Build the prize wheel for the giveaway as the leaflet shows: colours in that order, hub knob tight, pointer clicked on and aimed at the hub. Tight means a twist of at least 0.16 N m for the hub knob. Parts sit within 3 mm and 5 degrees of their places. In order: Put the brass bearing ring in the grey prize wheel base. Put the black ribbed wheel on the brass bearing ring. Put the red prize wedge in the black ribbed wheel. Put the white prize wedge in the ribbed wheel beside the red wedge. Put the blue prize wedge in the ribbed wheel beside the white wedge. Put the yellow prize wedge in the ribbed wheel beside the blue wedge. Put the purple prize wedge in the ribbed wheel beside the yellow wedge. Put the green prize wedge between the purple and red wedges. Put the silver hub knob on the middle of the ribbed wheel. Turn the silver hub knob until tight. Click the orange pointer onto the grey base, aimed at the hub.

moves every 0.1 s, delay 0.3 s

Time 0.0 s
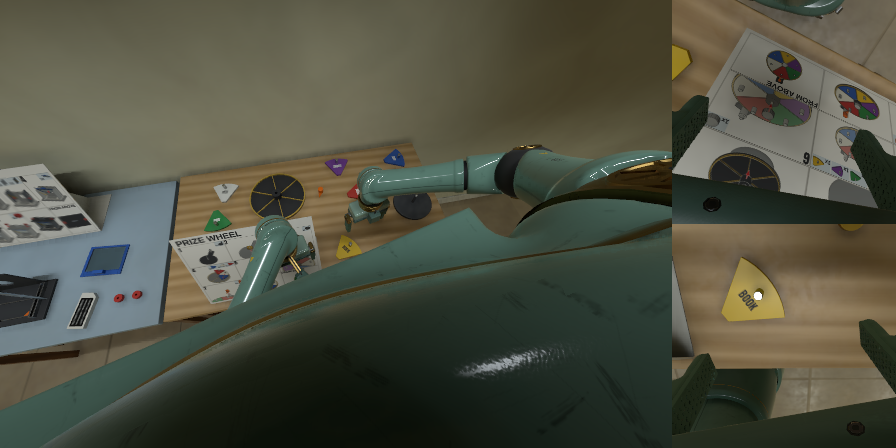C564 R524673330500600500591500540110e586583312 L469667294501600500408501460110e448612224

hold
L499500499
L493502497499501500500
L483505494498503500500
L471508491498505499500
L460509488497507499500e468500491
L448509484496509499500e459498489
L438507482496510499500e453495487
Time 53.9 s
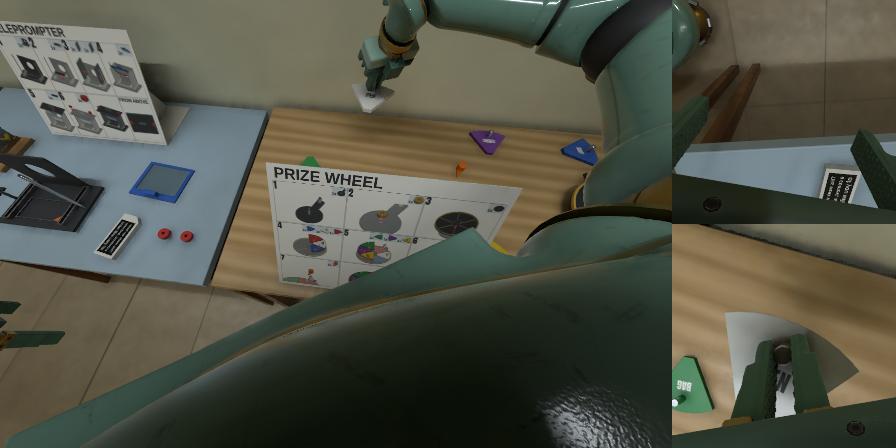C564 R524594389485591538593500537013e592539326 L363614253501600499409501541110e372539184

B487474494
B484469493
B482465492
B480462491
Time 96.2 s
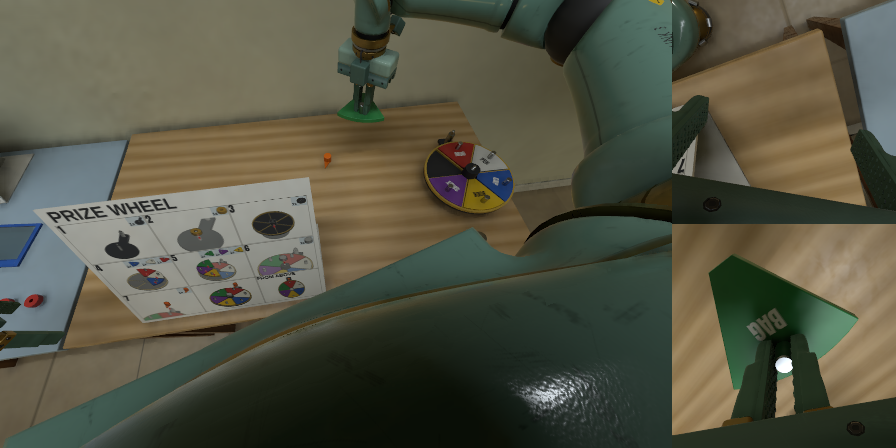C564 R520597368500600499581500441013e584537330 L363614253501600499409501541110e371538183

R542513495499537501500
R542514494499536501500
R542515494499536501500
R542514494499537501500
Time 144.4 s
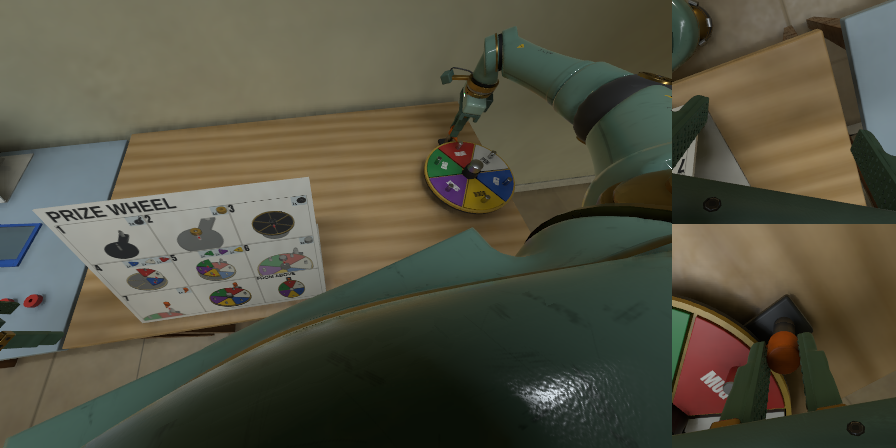C564 R591629386500600500526500597023e601557317 L363614253501600499409501541110e371538183

hold
R500500500
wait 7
R500500500500500500514
R500500500500500500512
hold
hold
R500497499
R500487499
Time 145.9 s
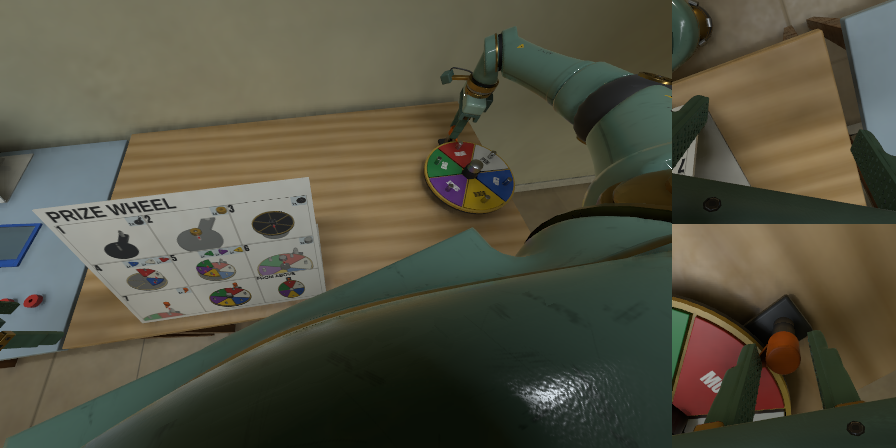C564 R591629386500600500526500597035e601556317 L363614253501600499409501541110e371538183

R500474499
R501458499
R504448497
R510445495
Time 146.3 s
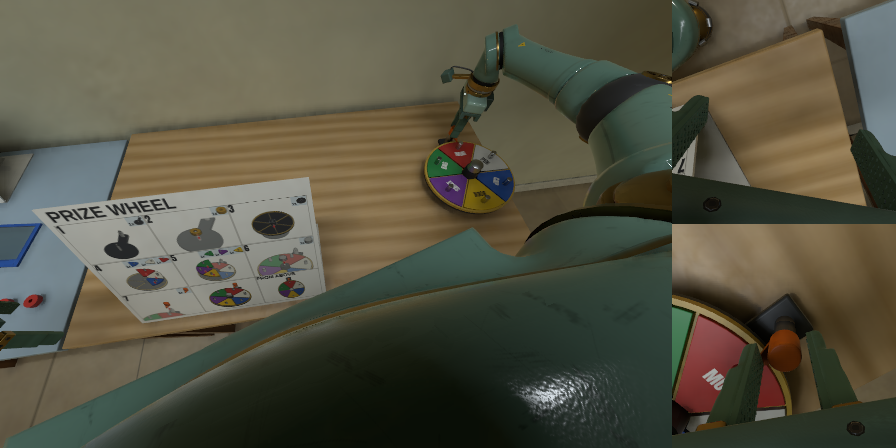C564 R591625386500600500526500597035e603554316 L363614253501600499409501541110e371538183

R519450492
R531461486
R539472482
R536483485
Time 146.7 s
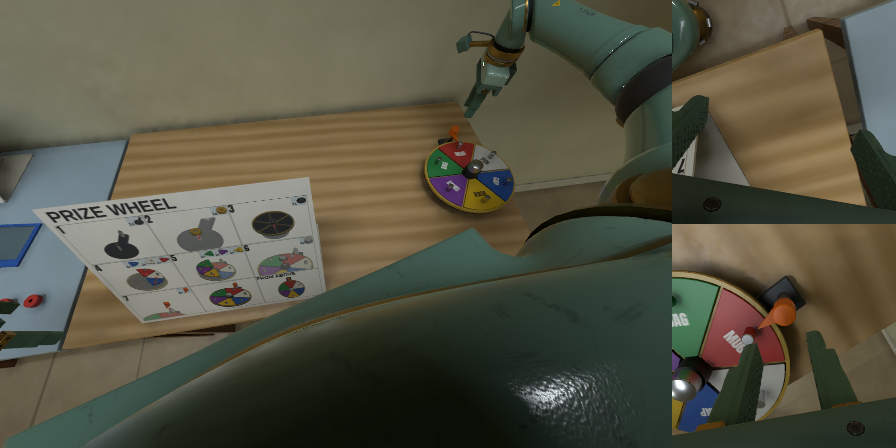C564 R594604385500600501526499597035e609545313 L363614253501600499409501541110e371538183

R527490491
R513496496
R504499498
hold
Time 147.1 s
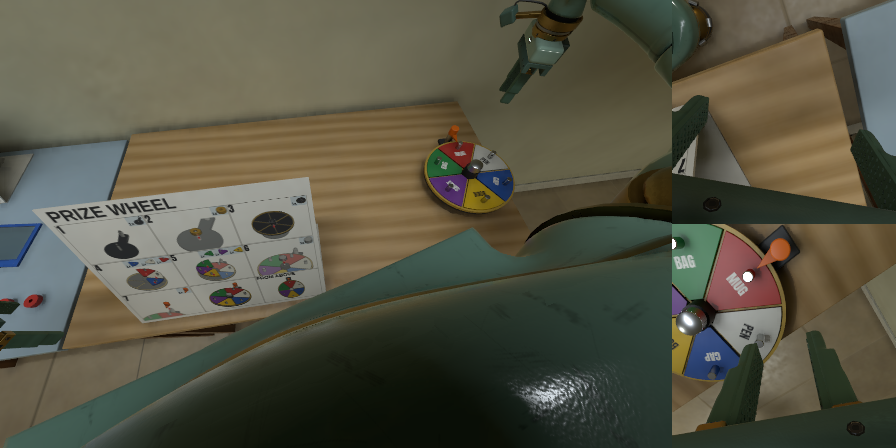C564 R608594379500600500526500597035e616540307 L363614253501600499409501541110e371538183

hold
hold
hold
hold
